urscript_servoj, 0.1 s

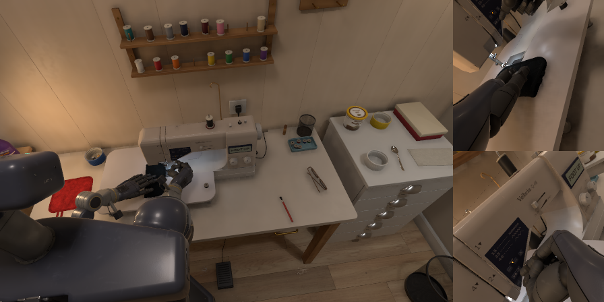R joints 23 -21 -31 116 -59 -28 131, 490 -180 913, 90 36 -24, 37 -93 0, 0, tips 21 44 80, 18 47 124, 6 43 74, -10 40 66, -22 38 60. L joints 19 -2 -41 110 16 -64 -27, 413 3 794, 16 -9 -98, -67 72 -18, 31, tips 56 -104 74, 27 -146 93, 5 -154 101, -18 -145 98, -40 -123 85. Torso joints 543. Base. Camera -173 -343 1749, 64 -5 -77, -12 -99 -4
servoj([0.4003, -0.3599, -0.5423, 2.0203, -1.0375, -0.4916, 2.2845]) # right
rq_move(255) # right
set_thumb([0.021, 0.044, 0.080]) # right
set_index([0.018, 0.047, 0.124]) # right
set_middle([0.006, 0.043, 0.074]) # right
set_ring([-0.010, 0.040, 0.066]) # right
set_little([-0.022, 0.038, 0.060]) # right
servoj([0.3329, -0.0267, -0.7150, 1.9138, 0.2876, -1.1196, -0.4749]) # left
rq_move(173) # left
set_thumb([0.056, -0.104, 0.074]) # left
set_index([0.027, -0.146, 0.093]) # left
set_middle([0.005, -0.154, 0.101]) # left
set_ring([-0.018, -0.145, 0.098]) # left
set_little([-0.040, -0.123, 0.085]) # left
set_torso([0.543])
set_base([0.000, 0.000, 0.0000])

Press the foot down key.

servoj([0.4002, -0.3586, -0.5422, 2.0198, -1.0356, -0.4924, 2.2833]) # right
set_thumb([0.022, 0.044, 0.080]) # right
set_index([0.017, 0.048, 0.125]) # right
set_ring([-0.010, 0.040, 0.067]) # right
set_little([-0.022, 0.039, 0.059]) # right
servoj([0.3115, 0.0046, -0.7360, 1.8968, 0.2607, -1.1365, -0.4187]) # left
rq_move(184) # left
set_index([0.026, -0.144, 0.097]) # left
set_middle([0.006, -0.148, 0.108]) # left
set_little([-0.040, -0.122, 0.085]) # left
set_base([0.000, 0.000, 0.0002])
